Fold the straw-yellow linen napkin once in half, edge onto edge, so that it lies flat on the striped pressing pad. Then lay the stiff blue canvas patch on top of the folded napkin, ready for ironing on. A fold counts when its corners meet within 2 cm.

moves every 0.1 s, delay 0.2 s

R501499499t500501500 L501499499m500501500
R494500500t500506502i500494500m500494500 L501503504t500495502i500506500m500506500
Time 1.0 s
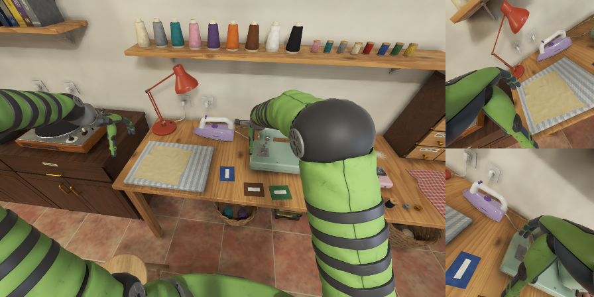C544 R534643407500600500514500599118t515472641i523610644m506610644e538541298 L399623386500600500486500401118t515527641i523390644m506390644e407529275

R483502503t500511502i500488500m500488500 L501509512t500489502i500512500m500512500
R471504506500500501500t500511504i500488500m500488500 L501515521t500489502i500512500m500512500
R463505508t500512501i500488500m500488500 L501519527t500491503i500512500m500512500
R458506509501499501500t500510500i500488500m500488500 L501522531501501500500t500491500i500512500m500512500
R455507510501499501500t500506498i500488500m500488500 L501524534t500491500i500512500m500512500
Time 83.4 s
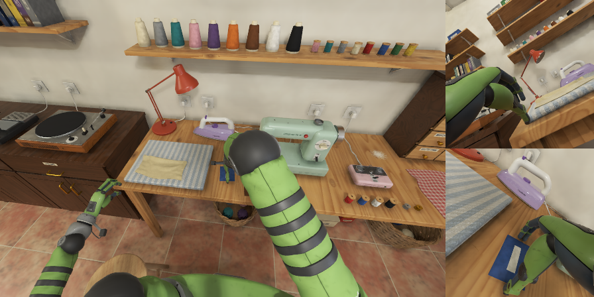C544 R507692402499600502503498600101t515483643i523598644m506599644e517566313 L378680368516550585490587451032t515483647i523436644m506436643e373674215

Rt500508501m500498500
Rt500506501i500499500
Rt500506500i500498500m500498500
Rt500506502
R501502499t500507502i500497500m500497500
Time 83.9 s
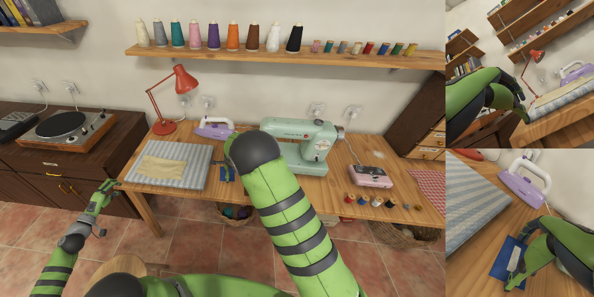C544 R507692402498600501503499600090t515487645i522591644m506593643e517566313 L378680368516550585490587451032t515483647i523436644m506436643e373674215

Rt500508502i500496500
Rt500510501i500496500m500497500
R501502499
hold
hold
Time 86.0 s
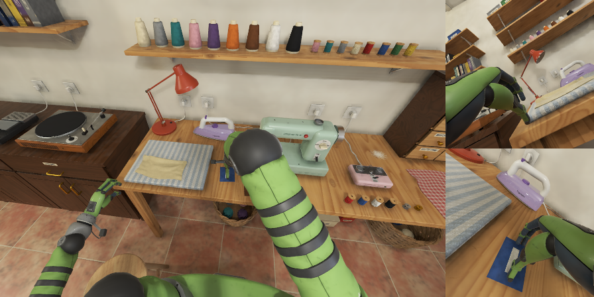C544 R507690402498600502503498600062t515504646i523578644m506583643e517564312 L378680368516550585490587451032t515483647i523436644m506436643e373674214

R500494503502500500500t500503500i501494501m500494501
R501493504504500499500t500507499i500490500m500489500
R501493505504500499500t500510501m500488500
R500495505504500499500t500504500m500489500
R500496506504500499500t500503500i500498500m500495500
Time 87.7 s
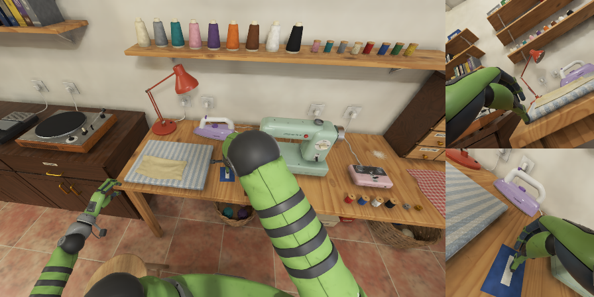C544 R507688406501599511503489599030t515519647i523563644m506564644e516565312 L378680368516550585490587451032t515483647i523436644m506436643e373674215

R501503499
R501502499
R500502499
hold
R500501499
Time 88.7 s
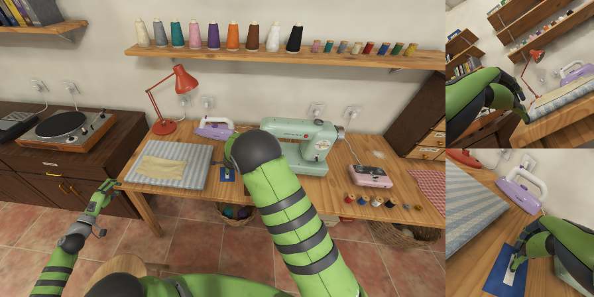C544 R507691407500599510502490599030t515519647i523563644m506564644e517566313 L378680368516550585490587451032t515483647i523436644m506436643e373674215

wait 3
Rt501499500
hold
hold
R500501500t500499500
hold
hold
R501500498
R500501497500499500500
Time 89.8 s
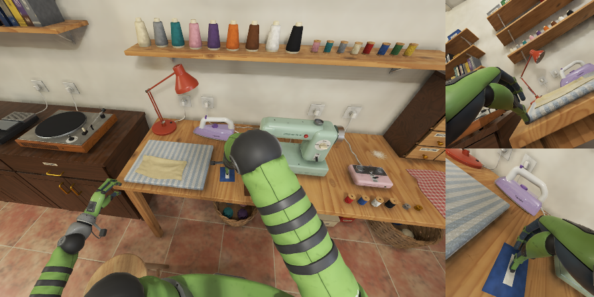C544 R507691407500599510502490599031t515518647i523563644m506564644e517566314 L378680368516550585490587451032t515483647i523436644m506436643e373674215

R499501495500497500500
R498501494500496500500
R498501492500495500500
R498502490500494500500
R497502489500494500500
R496502488500493500500
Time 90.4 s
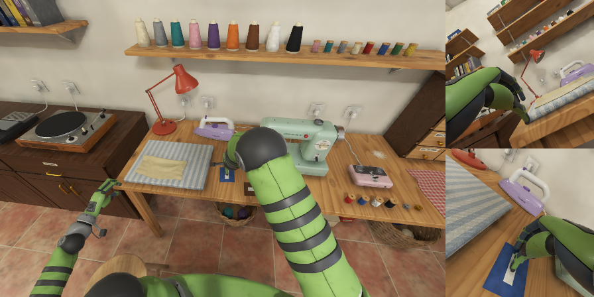C544 R506691405500599510499490599029t515519647i523563644m506564644e520565314 L378680368516550585490587451032t515483647i523436644m506436643e373674215

R496502487500493500500t501497500
R496502487500492500500
R496503488500493501500t501496500
R496503488500493501500
R496502488500494500500t501495500
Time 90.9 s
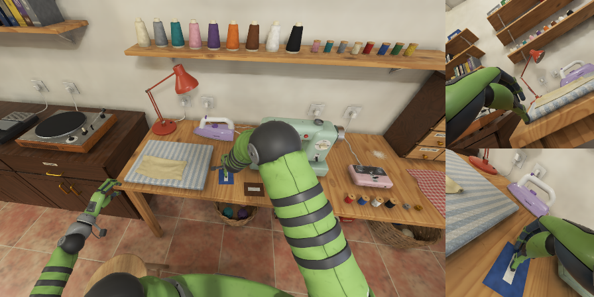C544 R504691401499599511488489599028t515520647i523563644m506564644e527562315 L378680368516550585490587451032t515483647i523436644m506436643e373674215

R497502489500494500500
R498503491
Rt501495499
hold
R501503497500499500500
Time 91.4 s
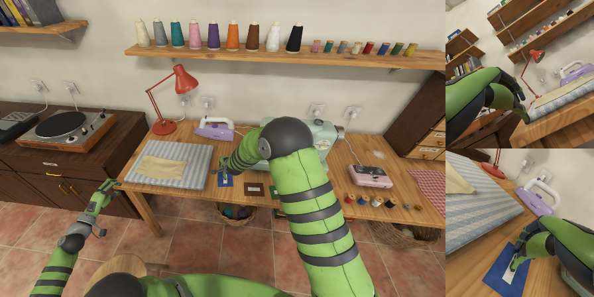C544 R503691398498599511480489597029t515520647i523563644m506564644e532561317 L378680368516550585490587451032t515483647i523436644m506436643e373674215

Rt502495499
hold
hold
R500502497
R499502495t501494499
R499502493500499500500
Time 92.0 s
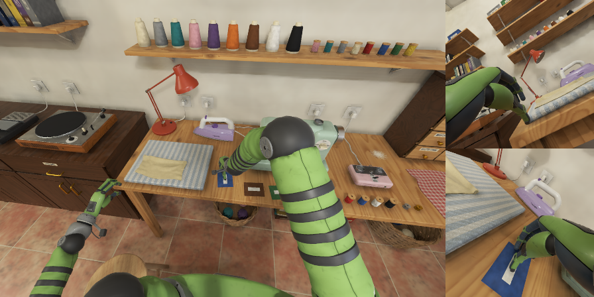C544 R503691397498599511479489597030t515519647i523563644m506564644e533561317 L378680368516550585490587451032t515483647i523436644m506436643e373674215

R498502492500498500500
R498502491
R497502490500497501500t500494499
R497502489
R497502488500497500500
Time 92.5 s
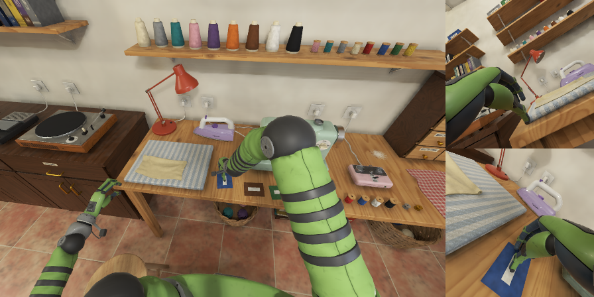C544 R502691396498599511478489597030t516518647i523563644m506564644e533560316 L378680368516550585490587451032t515483647i523436644m506436643e373674215

R497503488500497500500t500495499
R496503487500497500500
R496502487499497500500
R496502486499496500500
R496503485500496500500
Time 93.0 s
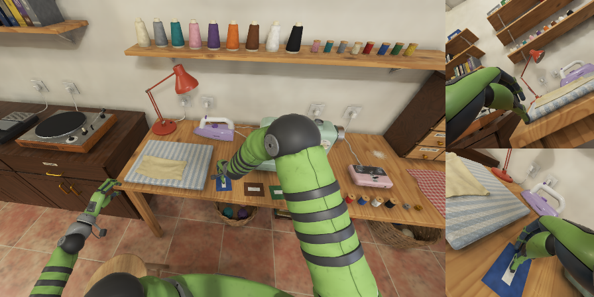C544 R500691392497599511473489596031t514518646i523563644m506564644e535559316 L378680368516550585490587451032t515483647i523436644m506436643e373674215

R496503485500496501500
R496503485500497501500
R495503485500496500500
R495503485500496500500
R495503484500496500500
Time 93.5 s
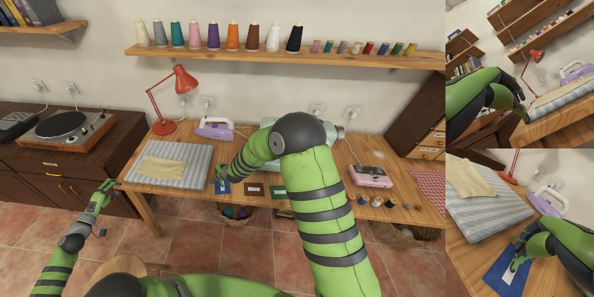C544 R498691387496599510468489594031t514518646i523563644m506564644e537557316 L378680368516550585490587451032t515483647i523436644m506436643e373674215

R496503484500496500500t502495500
R496503484499496500500
R495502485499496500500
R495503485
R496503485500497500500t503497500
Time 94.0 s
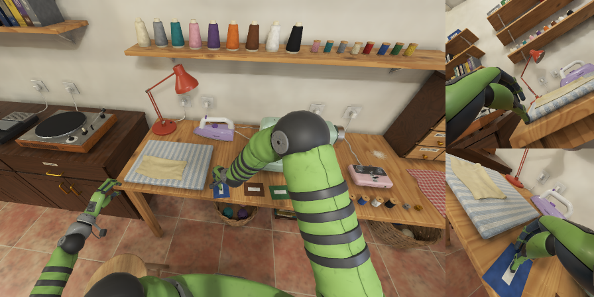C544 R496691381496599510463489592031t514518647i523563644m506564644e538556315 L378680368516550585490587451032t515483647i523436644m506436643e373674215

R496503485500497500500t503497500
R496503486500496501500t503498500
R496503486500496501500t503498499
R496503486
R496502487500497500500
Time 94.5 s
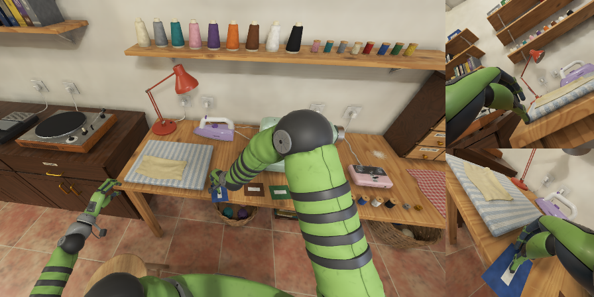C544 R494691377496599510459490591032t515517647i523563644m506564644e538555314 L378680368516550585490587451032t515483647i523436644m506436643e373674215

R497502488500497500500
R497502489500497500500
R498502490t501496499
R497502491500498500500t500495499
R498502492
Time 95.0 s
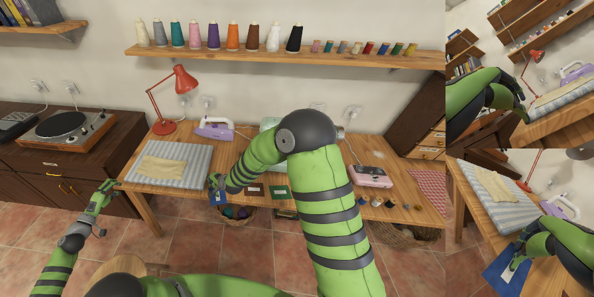C544 R492691372495599509455489589029t516520647i523563644m506564644e539554313 L378680368516550585490587451032t515483647i523436644m506436643e373674215

Rt500494499
R500502496
hold
hold
Rt500495499
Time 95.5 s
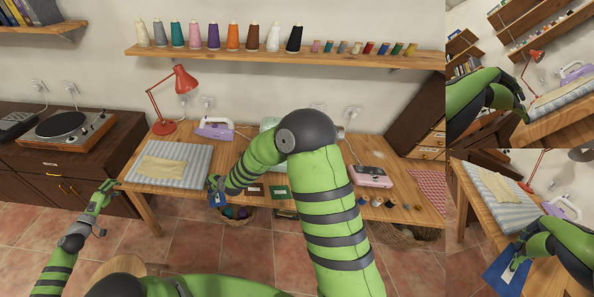C544 R491691370495599509454489588030t516519647i523563644m506564644e539554313 L378680368516550585490587451032t515483647i523436644m506436643e373674215

Re512504508
Re521507512
Rt500494499e528509515
Re529510515
Re530511515
Rt500495499e531513516
Re532515516
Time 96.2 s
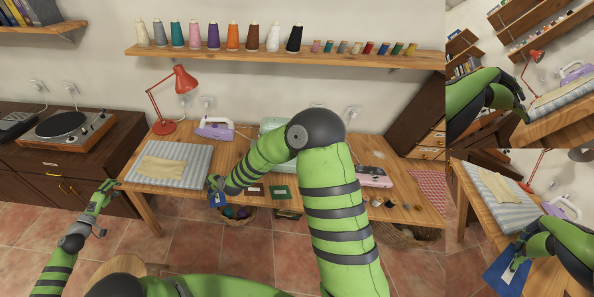C544 R491691370495599509454489588030t515518647i523563644m506564644e546556316 L378680368516550585490587451032t515483647i523436644m506436643e373674215

Re532516516
Re533518516
Re534520515
Re535523515
Re535525515
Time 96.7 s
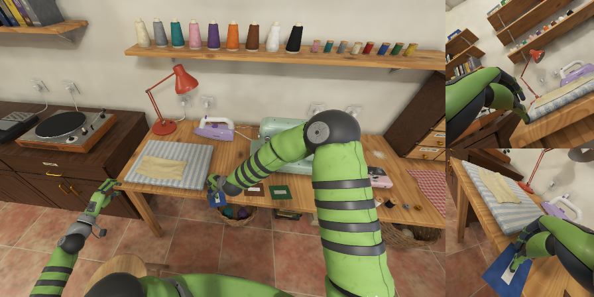C544 R491691370495599509454489588031t515518647i523563644m506564644e558561322 L378680368516550585490587451032t515483647i523436644m506436643e373674215

Re535528515
Re536530515
Re536533514
Re536536513
Re535540512
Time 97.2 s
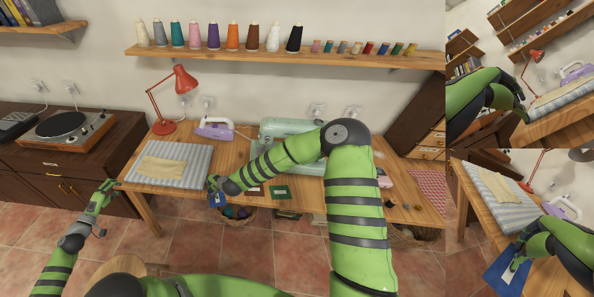C544 R491691370495599509454490588031t515518647i523563644m506564644e572570327 L378680368516550585490587451032t515483647i523436644m506436643e373674215

Re535543511
Re534546510
Re532549509
Rt500496500e531552507
Re529555506
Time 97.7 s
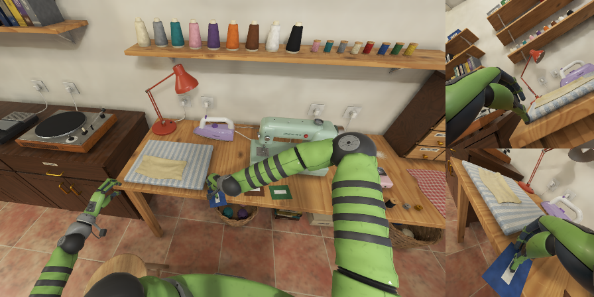C544 R491691370495599509453490588031t515518647i523563644m506564644e586585332 L378680368516550585490587451032t515483647i523436644m506436643e373674215

Re526558504
Rt501495499i500501500m500501500e523556502
R502500498500499501500
R502498498501499501500
R502495497e506507498
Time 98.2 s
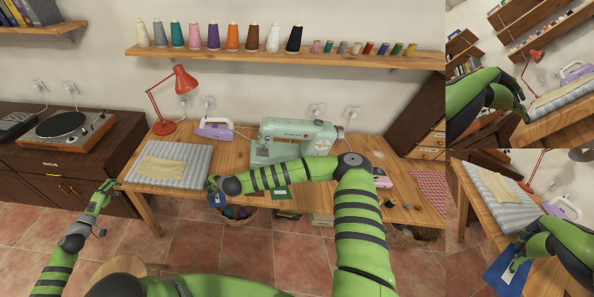C544 R490691370495599509453490588032t515517647i523563644m506564644e597606334 L378681368516550585490587451032t515483647i523436644m506436643e373675215

R501494497502500501500e506503498
R501492498503500502500
R502491498504500502500t499500500
R502491497505500503500t499501500
R502491496505500503500t499502500
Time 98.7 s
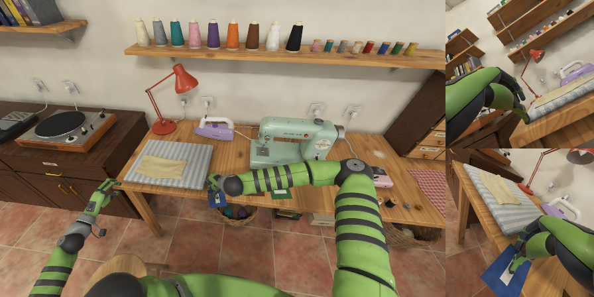C544 R492687373494599511451488586035t516515646i523564644m506565644e602609339 L379678370515550585491587451032t515483647i523436644m506436643e376673216

R503492495506500503500
R503493495507500504500
R504494493508500504500
R505495490510500505500
R506495486512500506500e515522494
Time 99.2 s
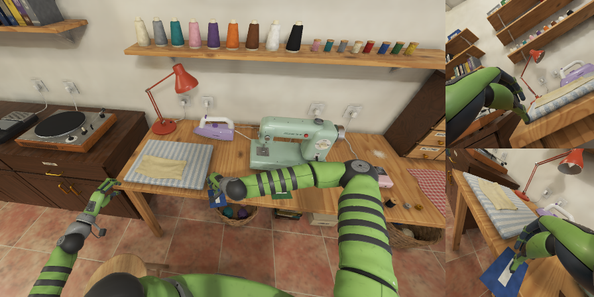C544 R492684373489598518452479585033t515517647i523564644m506565644e605609338 L379678370515550585491587451032t515483647i523436644m506436643e376672216

R507496481514501508500
R508496478516501509500
R509497475518501510500
R509498475519501510500
R509500476519501510500e513544488
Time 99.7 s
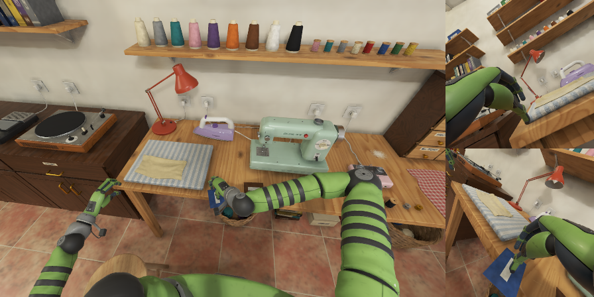C544 R494682368481592535455460580033t515517647i523564644m506565644e611618335 L379678370515550585491587451032t515483647i523436644m506436643e376673216

R508502477518502510500e511545488
R508504478518502510500e509545486
R508505479518502509500e506543486
R508507480518502509500
R507508482517502509500
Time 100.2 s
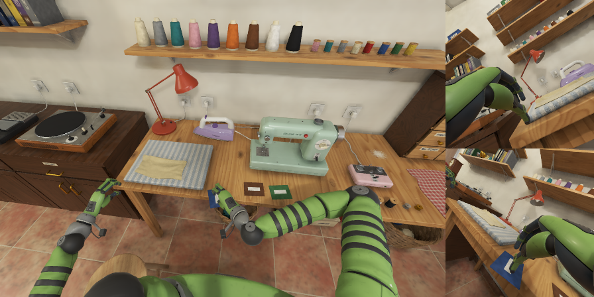C544 R497681360469576557465435567033t515517647i523564644m506565644e616636331 L379678370515550585491587451032t515483647i523436644m506436643e376673216

R506508484517502509500
R505509487516502508500
R503510489516502508500
R502511491516503507500
R502513492516503507500
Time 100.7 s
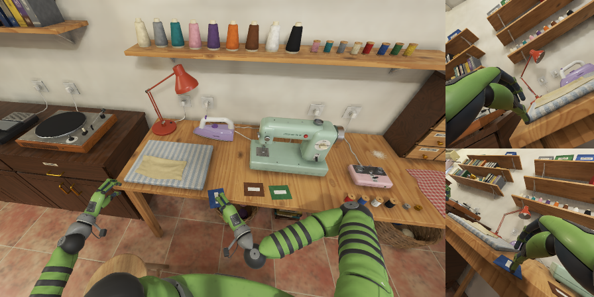C544 R498685350464557574476418552033t515517647i523564644m506565644e615653319 L378681368516550585490587451032t515483647i523436644m506436643e373674215

R502514493515504506500
R502514494514503506500
R502513495511503505500
R501512496510503504500
R501511497507503503500
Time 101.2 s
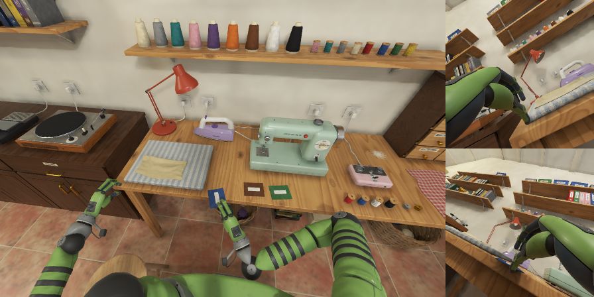C544 R498689347463533587487406531033t515517647i523564644m506565644e611665316 L378681368516550585490587451032t515483647i523436644m506436643e373674215

R500510498506503503500
R500508499505502502500
R499507500504502502500
R499506501503501501500
R499506502502502501500
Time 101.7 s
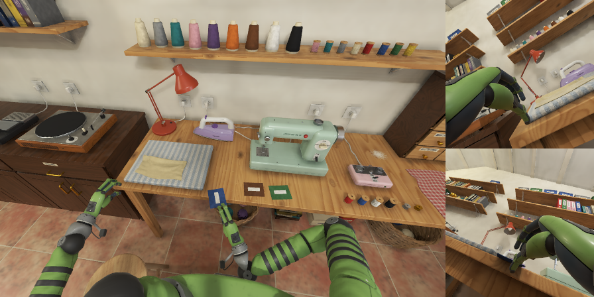C544 R499693347465521591493402520033t515517647i523564644m506565644e607672314 L378681368516550585490587451032t515483647i523436644m506436643e373674215

R500505502
R500504502501501500500
R500502501501501500500
R500501500
hold
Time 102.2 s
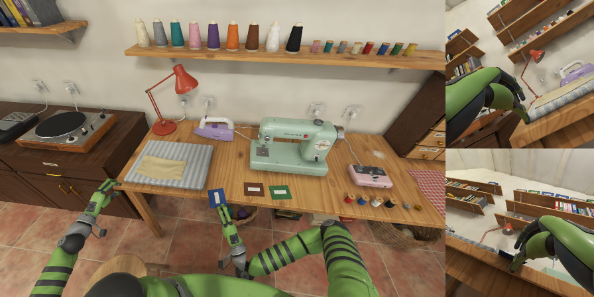C544 R498696348467518593495402517033t515517647i523564644m506565644e605675313 L378681368516550585490587451032t515483647i523436644m506436643e373674215

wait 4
R501500500
hold
hold
hold
R500499502
R499499504
R498498507
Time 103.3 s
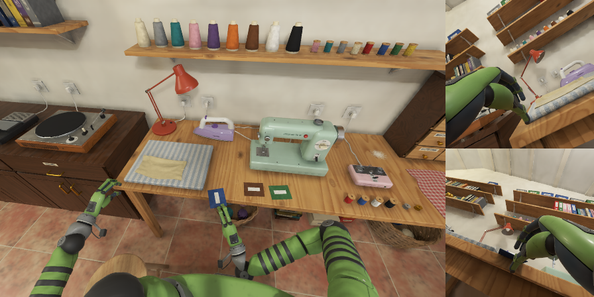C544 R498696348468517593495402517033t515517647i523564644m506565644e605675313 L378681368516550585490587451032t515483647i523436644m506436643e373674215

R497498509
R497497510
R497497510
R497498509
R497498508
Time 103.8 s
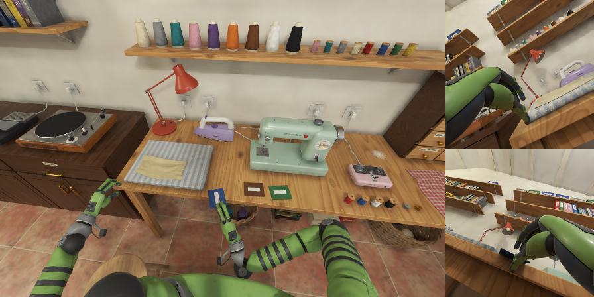C544 R497696351468517593495402517033t515517647i523564644m506565644e604675314 L378681368516550585490587451032t515483647i523436644m506436643e373674215

hold
hold
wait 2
Rt500505500i500494500m500494500
hold
Rt500505500i500494500m500494500
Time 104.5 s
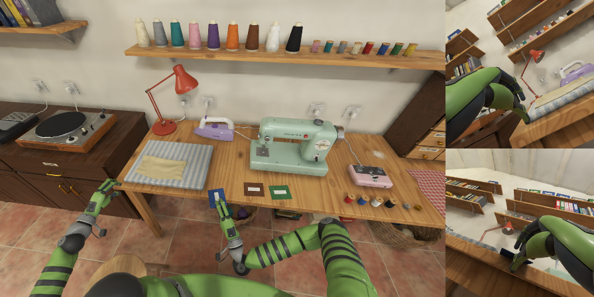C544 R496695354468517593495402517033t515517647i523564644m506565644e603674315 L378681368516550585490587451032t515483647i523436644m506436643e373674215

Rt500505500i500494500m500494500
Rt500505500i500494500m500494500
Rt500505500i500494500m500494500
Rt500505500i500494500m500494500
Rt500504500i500494500m500494500
